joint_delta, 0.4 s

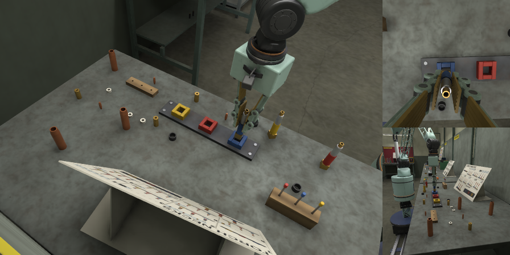R joints 75 35 102 0 43 -50, 229 -739 111, 0 0 -100, -42 -91 0, 21. Torso joints 50. Base. Camera 789 -774 699, -63 -14 -76, -28 96 6

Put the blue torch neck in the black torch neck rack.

R499503502500495496479 B500500500
